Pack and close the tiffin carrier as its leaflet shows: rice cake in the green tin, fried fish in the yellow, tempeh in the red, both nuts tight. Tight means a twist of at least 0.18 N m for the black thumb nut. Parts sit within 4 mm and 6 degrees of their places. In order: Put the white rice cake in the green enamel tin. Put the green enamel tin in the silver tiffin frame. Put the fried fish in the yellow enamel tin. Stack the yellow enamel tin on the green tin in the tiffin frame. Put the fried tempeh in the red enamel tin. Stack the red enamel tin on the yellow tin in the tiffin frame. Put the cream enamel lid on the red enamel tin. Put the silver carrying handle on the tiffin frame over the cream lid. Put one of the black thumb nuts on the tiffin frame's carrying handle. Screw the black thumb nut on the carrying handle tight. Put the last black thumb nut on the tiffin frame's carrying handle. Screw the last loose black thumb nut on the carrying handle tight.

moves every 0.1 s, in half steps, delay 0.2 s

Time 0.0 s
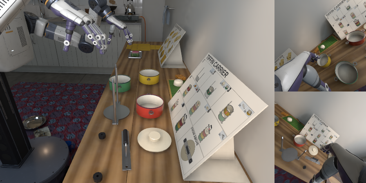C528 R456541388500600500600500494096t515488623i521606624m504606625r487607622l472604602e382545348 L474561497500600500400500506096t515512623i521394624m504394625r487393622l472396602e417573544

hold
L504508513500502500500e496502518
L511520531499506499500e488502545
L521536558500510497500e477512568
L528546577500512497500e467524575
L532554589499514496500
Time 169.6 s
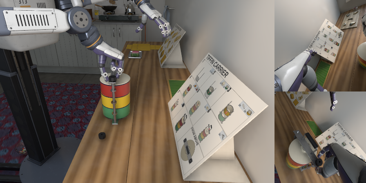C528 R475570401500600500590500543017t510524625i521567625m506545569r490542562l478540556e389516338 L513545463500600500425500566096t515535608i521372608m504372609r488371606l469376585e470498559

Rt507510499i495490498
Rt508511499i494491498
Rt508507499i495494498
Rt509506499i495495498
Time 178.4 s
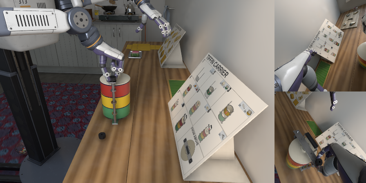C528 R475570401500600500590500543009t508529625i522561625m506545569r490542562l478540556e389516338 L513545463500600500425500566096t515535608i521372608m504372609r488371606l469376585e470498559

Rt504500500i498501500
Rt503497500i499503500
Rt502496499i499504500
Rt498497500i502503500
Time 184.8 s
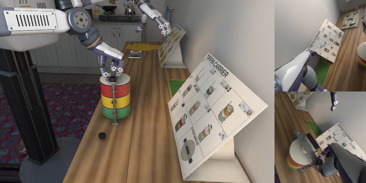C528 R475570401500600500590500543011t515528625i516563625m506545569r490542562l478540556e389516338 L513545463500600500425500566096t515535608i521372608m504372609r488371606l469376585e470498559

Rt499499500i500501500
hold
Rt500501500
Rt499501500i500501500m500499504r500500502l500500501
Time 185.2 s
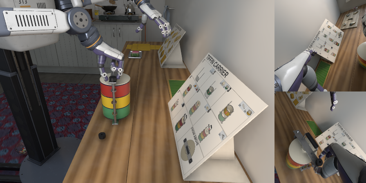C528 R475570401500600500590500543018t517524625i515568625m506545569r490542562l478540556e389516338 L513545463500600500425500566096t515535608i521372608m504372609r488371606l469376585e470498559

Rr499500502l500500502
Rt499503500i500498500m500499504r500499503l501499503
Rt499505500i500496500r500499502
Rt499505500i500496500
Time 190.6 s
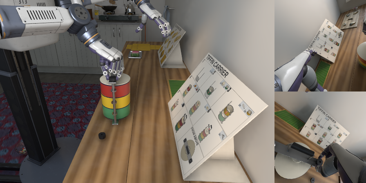C528 R475570401500600500599500484010t514529624i515563625m507545563r490544556l478542551e395517341 L513545463500600500425500566096t515535608i521372608m504372609r488371606l469376585e470498559

R501500499500508500500
R501500499499508501500
R501500499500508500500
R501500499500508500500
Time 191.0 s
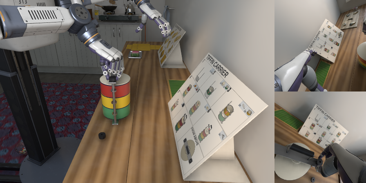C528 R475570401500600500598500481010t514529624i515563625m507545563r490544556l478542551e396517342 L513545463500600500425500566096t515535608i521372608m504372609r488371606l469376585e470498559

R501500499500508500500
R501500499500508500500t511523492i503482494
R500500500500500500500
hold
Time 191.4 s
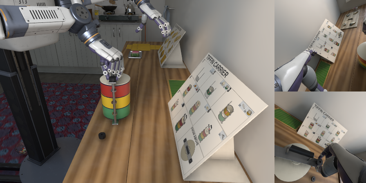C528 R475570401500600500597500477010t514529624i515563625m507545563r490544556l478542551e397518342 L513545463500600500425500566096t515535608i521372608m504372609r488371606l469376585e470498559

hold
R500500500500500500500
hold
R500500500500502500500
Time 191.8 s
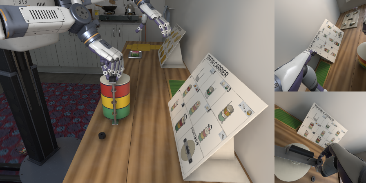C528 R475570400500600500597500477010t514529624i516563625m507545563r490544556l478542551e397517342 L513545463500600500425500566096t515535608i521372608m504372609r488371606l469376585e470498559

R501500499500508500500
R503500500500516500500
R503500500500514500500
hold
hold
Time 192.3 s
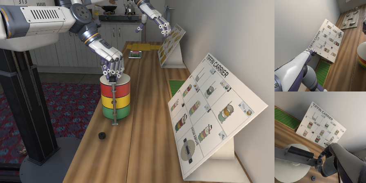C528 R475570400500600500596500472010t514529624i516563625m507545563r490544556l478542551e397518343 L513545463500600500425500566096t515535608i521372608m504372609r488371606l469376585e470498559

Rt509519494i501486495
R500500500t504507498i500494498
Rt500499500i500501500
Rt501497500i501503500
Rt501496500i500505500
Rt502491500i500510500m500499505r500499502l500499501
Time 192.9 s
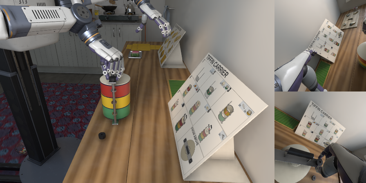C528 R475570400500600500596500471013t513527624i516564625m507545563r490544556l478542551e398518343 L513545463500600500425500566096t515535608i521372608m504372609r488371606l469376585e470498559

Ri499508500m500498507r500498506l501498505
Rt500496500m500498507r500499504l500499504
Rm499500506r500498506l501499506
Rm499501504
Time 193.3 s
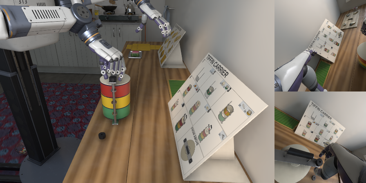C528 R475570400500600500596500471025t515519624i516574625m507543568r490542560l478540554e398518343 L513545463500600500425500566096t515535608i521372608m504372609r488371606l469376585e470498559

R500498500m500501503l501499504 L497500497
R500478500r500500502 L487504479500498500500
R499456496m500500501r500500502l500500501 L473508456500494500500
R496436473500496500500 L458514426500492500500
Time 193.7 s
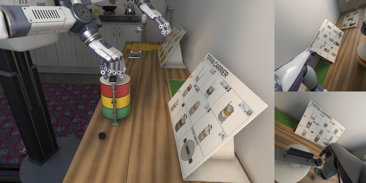C528 R475570400500600500596500471026t515519624i515575625m506544574r490540564l479539559e398518343 L513545462500600500425500566096t515535608i521372608m504372609r488371606l469376585e470498559

R489430446500492500500 L446516405500490500500e533482420
R485430422500490500500 L440520391500488500500e535480401
R482434408500488500500 L439520389500486500500e532482390
R481440401500488500500 L440524393500486500500e528490386
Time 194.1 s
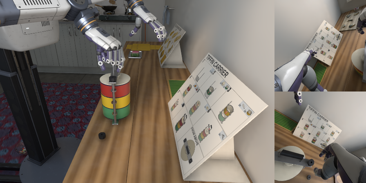C528 R475560396500600500596500473025t515519624i515575625m506544574r490540566l479539560e394513341 L506547451499600500422500563096t515535608i521372608m504372609r488371606l469376585e474496550

R481444401500488500500 L440526396500488500500e522494383
R481448404500488500500 L440528396500488500500e516498377
R484454409500488500500 L440530396500488500500e507504376
R486462424500490500500 L443534394500488500500e498508373
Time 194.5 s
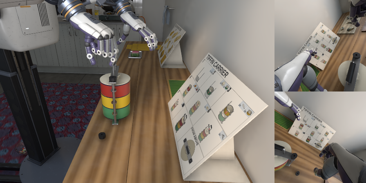C528 R471548378500600500598500480025t515519624i515575625m506544574r490540566l479539560e380508334 L494551431499600500417500556096t515535608i521372608m504372609r488371606l469376585e480494528

R489474443500494500500 L444540395500488500500e491516371
R493484467500496500500 L448542399499488499500e484520375
L447546403499488499500e475526378
L446552408500486500500e468534382
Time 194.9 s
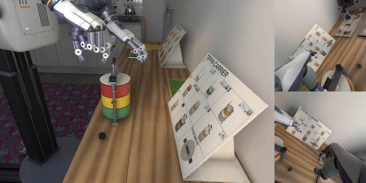C528 R468540363500600500599500487025t515519624i515575625m506544574r490540566l479539560e370507331 L482559408499600500412499548096t515535608i521372608m504372609r488371606l469376585e480495504

L446558408500486500500e463540385
L451568413499488499500e463560399
L455580420499488499500e461592412
L464596438499488499500e462626433
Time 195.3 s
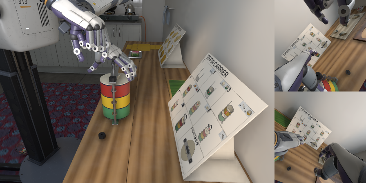C528 R468540362500600500599500488025t515519624i515575625m506544574r490540566l479539560e369507331 L472569391499600500408499540096t515535608i521372608m504372609r488371606l469376585e474501482

L471606453500488500500e459638450
L483616472500492500500e461640474
L490618487499494499500e460634494
L499608499e466620508
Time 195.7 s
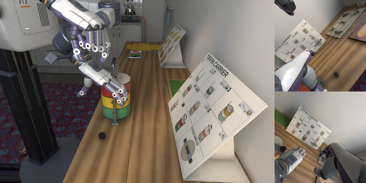C528 R468540362500600500599500488025t515519624i515575625m506544574r490540566l479539560e369507331 L465587379499600500406499533096t515535608i521372608m504372609r488371606l469376585e467522467

L501588501e469596511
L504556501e479560510
L503528500e489528506
hold
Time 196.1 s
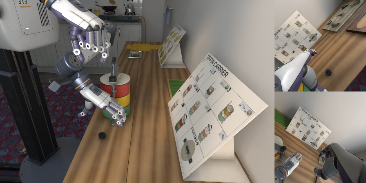C528 R468540362500600500599500488025t515519624i515575625m506544574r490540566l479539560e369507331 L465606378500600500405500531096t515535608i521372608m504372609r488371606l469376585e460544467

hold
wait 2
Li500501501m500500501
Lt500496504i498505505m500513504r499507504l500501501
Lt500489510i496513511m500554502r499539510l502518515
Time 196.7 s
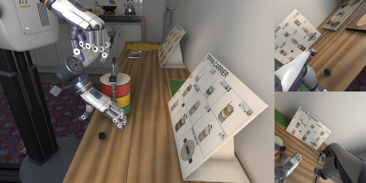C528 R468540362500600500599500488025t515519624i515575625m506544574r490540566l479539560e369507331 L465608378500600499405500531096t515535608i521372608m504372609r488371606l469376585e458548468

Lt499482512i495516511m501576479r501577489l506555518
Lt500482510i496517510m502561463r503575460l509578491
Lt501488505r502542453l506559461
Lt502495503r501511472l504525459
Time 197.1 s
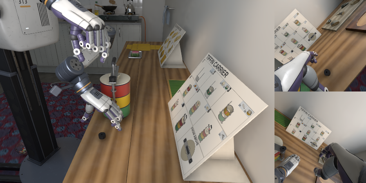C528 R468540362500600500599500488025t515519624i515575625m506544574r490540566l479539560e369507331 L465608378500600499405500531096t515524617i517383618m505427609r488418614l472401603e458548468

Lt500499501i500502501m501502494r501501491
Lm501502496
Lr500500499l500500498
L500504500t500494502i500510502r500500499
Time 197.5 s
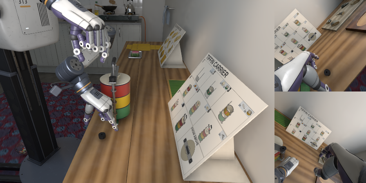C528 R468540362500600500599500488025t515519624i515575625m506544574r490540566l479539560e369507331 L465608378500600499405500531073t516513623i515394623m506455577r490460567l479461562e458548468

L500524500t500487502i500518502m500500499
L500544500501500501500t500487501
L499556499t500489500i500511500e479534501
L499550499t500491500i500511500e476538501
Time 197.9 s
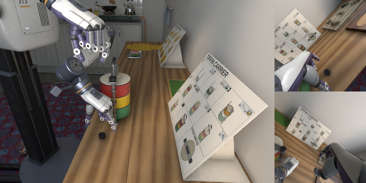C528 R468540362500600500599500488025t515519624i515575625m506544574r490540566l479539560e369507331 L465609378500600499405500531061t515506625i515405626m506457575r490460566l478461560e458548468

L499532499t500489500i500511500e482530504
Lt500490500i500505500
L500502500t500491500i500505500
Lt500502500i500502500
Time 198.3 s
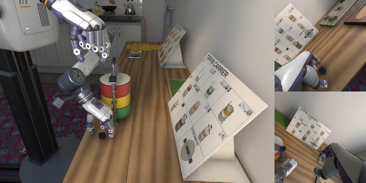C528 R468540362500600500599500488025t515519624i515575625m506544574r490540566l479539560e369507331 L465618378499600500405499531038t515492625i515421626m506457574r490460566l478461560e454554467

Lt500498499i501508499m500500499r500500499l501500499
Lt500497500i500501500m499500500r499500500
Lt500495500r499500500
Lt500497500i500503500r500500501
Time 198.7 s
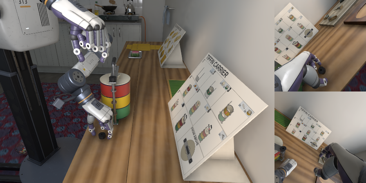C528 R468540362500600500599500488025t515519624i515575625m506544574r490540566l479539560e369507331 L465618378500600500405500531031t515487625i515426625m506457574r490460566l479461560e454555468

Li500502500r501500500
Lt500495500i500505500m501500500
Lt499495500i499505500
Lt499495500i499505500
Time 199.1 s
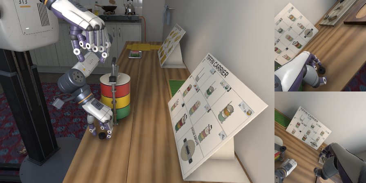C528 R468540362500600500599500488025t515519624i515575625m506544574r490540566l479539560e369507331 L465618378500600500405500531024t516482625i516428625m506457574r490460566l479461559e454555468

Lt500495500i500506500
Lt500495500i500506500
Lt500495500i501506500
Lt500499500i500503500
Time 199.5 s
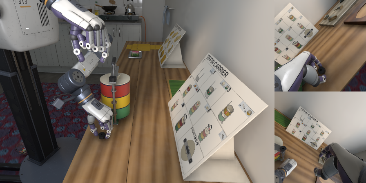C528 R468540362500600500599500488025t515519624i515575625m506544574r490540566l479539560e369507331 L465618378500600500405500531016t515476625i515434626m507457574r491460566l479461559e454555468

Lt500495499i501506498
Lt501490498i502510497m500500497r500500497l500500498
Lt501487497i502512496
Lm500500497r500500497l501500497
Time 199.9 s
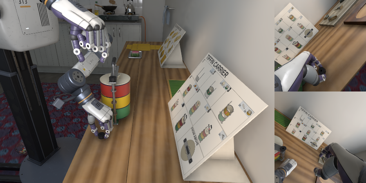C528 R468540362500600500599500488025t515519624i515575625m506544574r490540566l479539560e369507331 L465618378500600500405500531012t515474625i515437626m507457574r491460566l479461559e454555468

Lt501486496i501513496m500500497r500500497
Lm500500497l501500498
Lt501487497m500500497r499500497l500500498
hold
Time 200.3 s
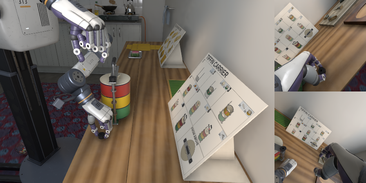C528 R468540362500600500599500488025t515519624i515575625m506544574r490540566l479539560e369507331 L465618378500600500405500531011t515473625i515438625m507456570r491460562l479461556e454555468

Li502513496m500500497r500500497l500500498
hold
Lm500500497r500499498l500499498
hold
hold
